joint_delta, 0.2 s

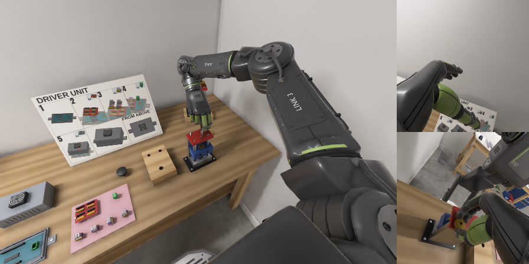R joints 106 28 -127 58 -39 111 32, 469 -265 178, -11 1 -99, -98 18 11, 16, tips 15 32 124, 24 63 125, 6 62 125, -10 41 56, -22 41 51. L joints 105 56 -33 127 66 -94 106, 399 193 607, 65 -64 -41, -76 -54 -37, 96, tips 15 12 123, 21 -106 124, 4 -106 125, -13 -107 122, -28 -104 102. Torso joints 472. Base. Head -29 45. Camera 97 -39 583, 62 -34 -71, -48 -88 0

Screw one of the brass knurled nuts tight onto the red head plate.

R521586486548612377720485t503528488i498486495m499488494r500502499l500501499 L501500500499501500499500 B500500500
